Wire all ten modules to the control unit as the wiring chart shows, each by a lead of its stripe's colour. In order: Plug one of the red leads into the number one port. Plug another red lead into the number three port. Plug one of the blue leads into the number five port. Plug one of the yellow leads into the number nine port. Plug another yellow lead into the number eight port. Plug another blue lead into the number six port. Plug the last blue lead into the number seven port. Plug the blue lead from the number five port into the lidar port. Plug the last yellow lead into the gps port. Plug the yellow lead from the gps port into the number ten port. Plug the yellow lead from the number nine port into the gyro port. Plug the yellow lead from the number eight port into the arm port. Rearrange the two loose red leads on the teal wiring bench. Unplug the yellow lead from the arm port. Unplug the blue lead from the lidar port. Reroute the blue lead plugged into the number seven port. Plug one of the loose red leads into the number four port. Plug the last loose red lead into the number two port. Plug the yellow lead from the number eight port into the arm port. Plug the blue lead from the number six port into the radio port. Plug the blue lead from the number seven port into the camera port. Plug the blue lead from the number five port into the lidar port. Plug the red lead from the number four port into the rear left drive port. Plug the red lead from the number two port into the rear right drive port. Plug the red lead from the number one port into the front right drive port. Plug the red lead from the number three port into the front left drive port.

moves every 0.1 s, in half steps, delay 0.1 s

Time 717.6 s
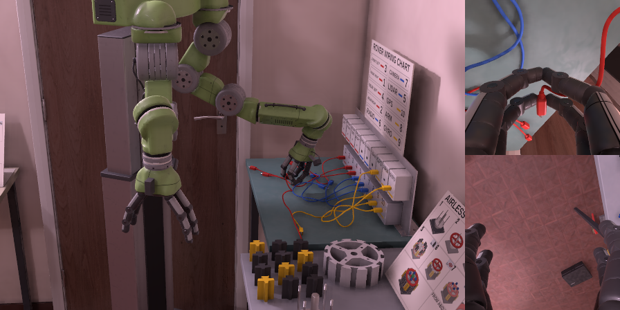C522 R459659532496600500597504475126t518426647i518574647m482574647r482426647e452623605 L547720735466594510421478443000t518504645i518495645m482488646r482510646e497646740

L483498552486532508500
L483500554486532510500
L483498554486534510500
L483498556488534510500
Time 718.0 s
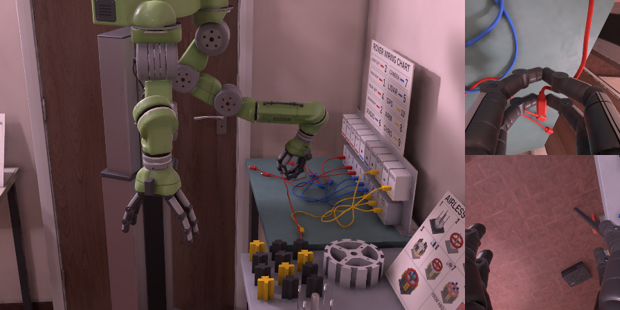C522 R459659532496600500597504475126t518426647i518574647m482574647r482426647e452623605 L543719745463593508412468463000t518504645i518495645m482488646r482510646e496647742

L485496556488534508500
L489496558488534506500
L489494562488534504500
L489494564488534502500
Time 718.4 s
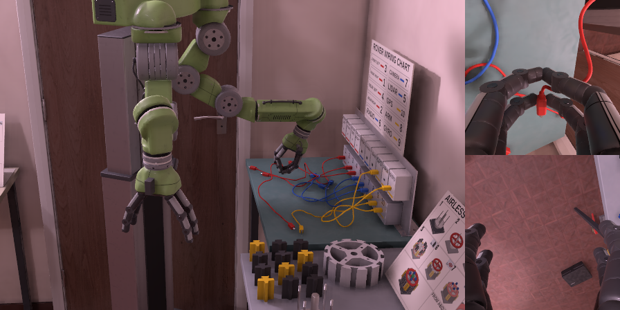C522 R459658532496600500597504475126t518426647i518574647m482574647r482426647e452623605 L541719758460591509409461490000t518504645i518495645m482488646r482510646e495649743

L491494566488536498500
L493494566486536498500
L491494566486534498500e500508510
L493494568486534498500
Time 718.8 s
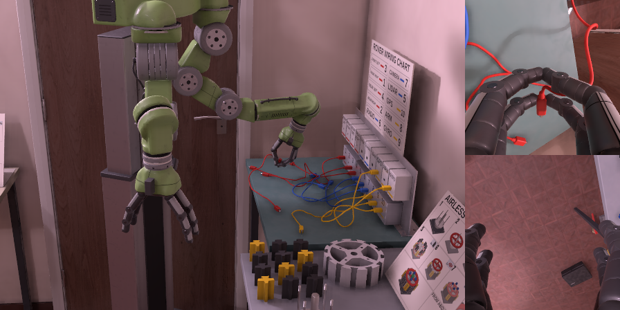C522 R459658532496600500597504475126t518426647i518574647m482574647r482426647e452623605 L540718774463592510410461521000t518504645i518495645m482488646r482510646e494652746

L495494566486534500500
L497494564488534500500
L505492556490536498500
L513492544490536494500
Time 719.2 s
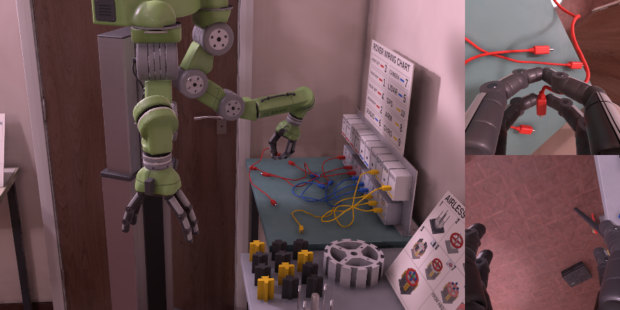C522 R460658532496600500597504475126t518426647i518574647m482574647r482426647e452623604 L540717789465593509418465546000t518504645i518495645m482488646r482510646e496654749

L521490530492536492500
L528488519492534488500
L534486511494534486500
L538486505492534484500
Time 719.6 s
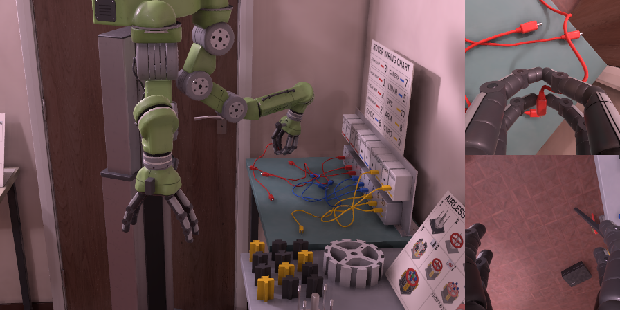C522 R460658532496600500597504475126t518426647i518574647m482574647r482426647e452623605 L546715795473596510429473565000t518504645i518495645m482488646r482510646e498656750

L542486503492532484500
L542488501490532484500
L542488501490532486500
L540488503490532486500
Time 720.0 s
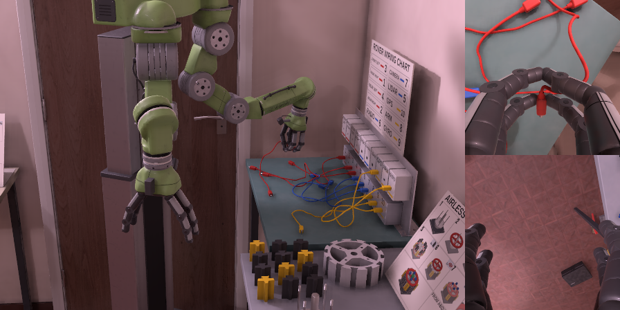C522 R459658532496600500597504475126t518426647i518574647m482574647r482426647e452623605 L557713795486599509445485582000t518504645i518495645m482488646r482510646e500657751

L548490499490534486500
L556496493492534488500
L570508483498530488500
L578520475504526490500
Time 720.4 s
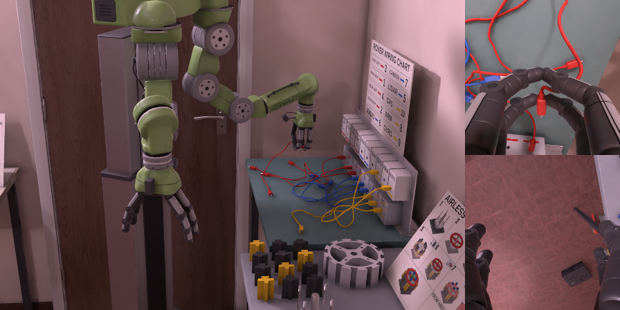C522 R459658532496600500597504475126t518426647i518574647m482574647r482426647e452623605 L571712794497600504469495595000t518504645i518495645m482488646r482510646e506658753

L577528471508518492500
L571532473510512492500
L556530483508506494500
L542524493
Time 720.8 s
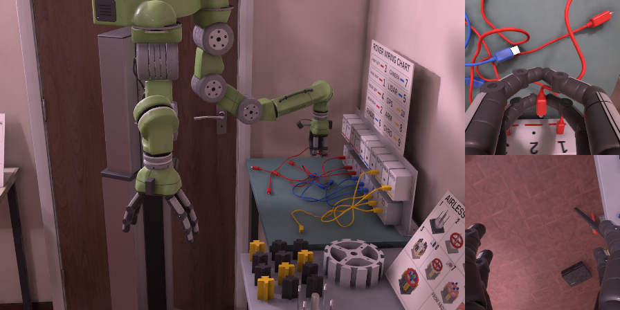C522 R460658532496600500597504475126t518426647i518574647m482574647r482426647e452623605 L588718788503600509480492598000t518504645i518495645m482488646r482510646e514659753

L530518499502500496500
L522516502
L516512504
L512508504
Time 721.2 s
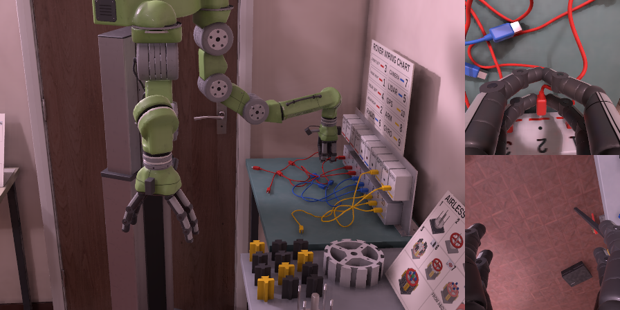C522 R459658532496600500597504475126t518426647i518574647m482574647r482426647e452623605 L595722788504599511481490598000t518504645i518495645m482488646r482510646e519658754

L510506502
L508508502
L506506502
L504504502500500500500
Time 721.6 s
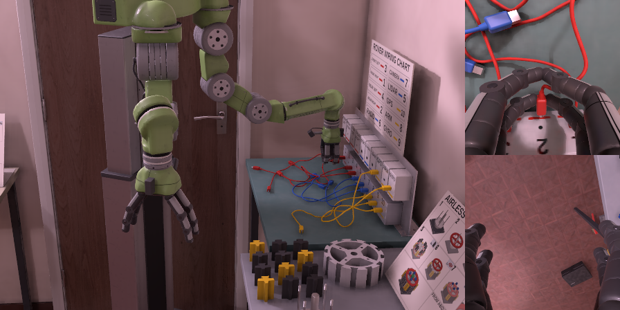C522 R460658532496600500597504475126t518426647i518574647m482574647r482426647e452623605 L597724788504599511481490598000t518504645i518495645m482488646r482510646e521658754

hold
L502500500
hold
hold
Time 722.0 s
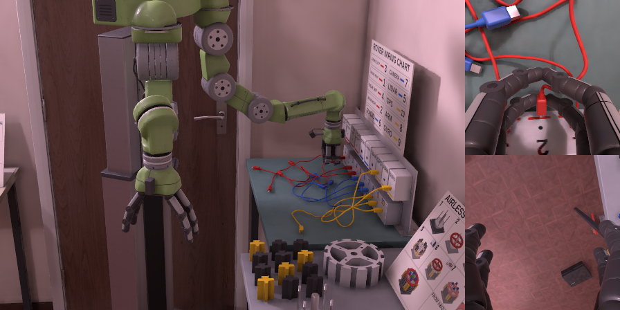C522 R459658532496600500597504475126t518426647i518574647m482574647r482426647e452623605 L598725788504599511481490598000t518504645i518495645m482488646r482510646e521658754

hold
hold
hold
hold
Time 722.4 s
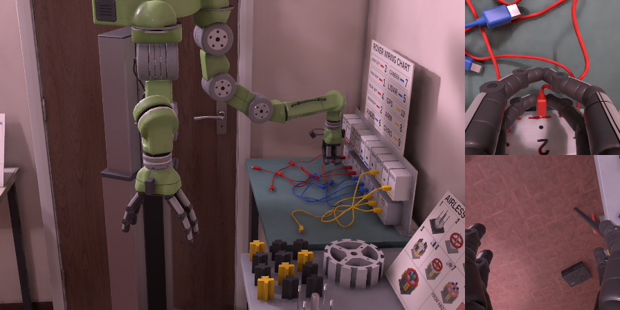C522 R460658532496600500597504475126t518426647i518574647m482574647r482426647e452623605 L598725788504599511481490598000t518504645i518495645m482488646r482510646e521658754

hold
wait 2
L500500502
L500500502502500498500
L504500502502502496500
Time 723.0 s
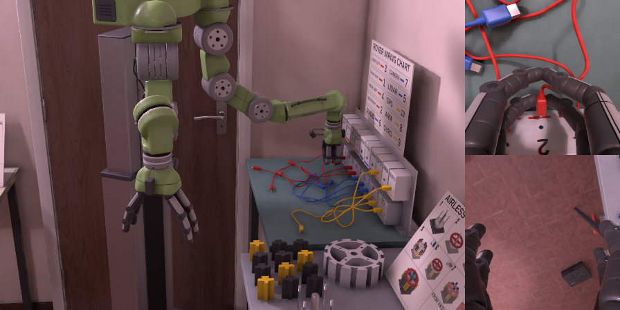C522 R460658532496600500597504475126t518426647i518574647m482574647r482426647e452623605 L598725788505599511480490598000t518504645i518495645m482488646r482510646e521658754

L506502502504502492500
L510504504504502490500
L512504504504502490500
L512502504504502492500
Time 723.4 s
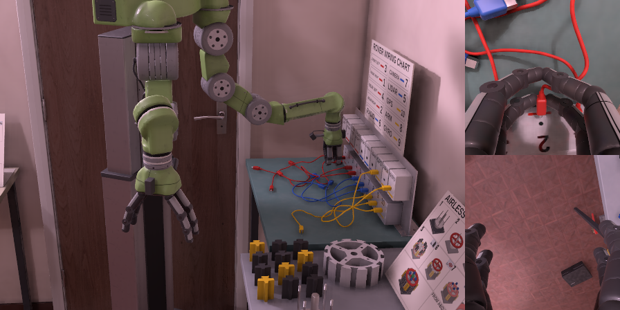C522 R459658532496600500597504475126t518426647i518574647m482574647r482426647e452623605 L601725789511598514481489598000t518504645i518495645m482488646r482510646e520659754

L510502502
L508502502502500498500
hold
hold
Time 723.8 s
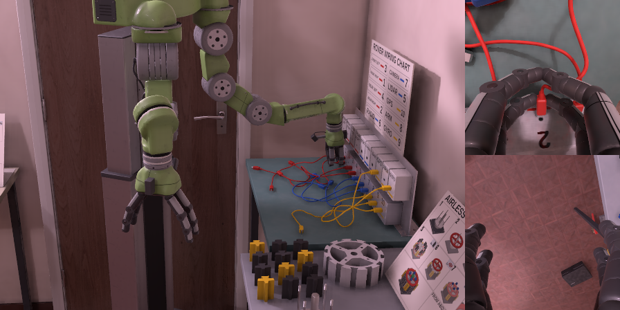C522 R460658532496600500597504475126t518426647i518574647m482574647r482426647e452623605 L603726789513598515482487597000t518504645i518495645m482488646r482510646e520659753

hold
L500498502500500498500t500477485i500534476m500539475r500462475
L502498502i500533477m500538476r500463476
L504498502t500475483i500536473m500540472r500460472
L506498502m500541472
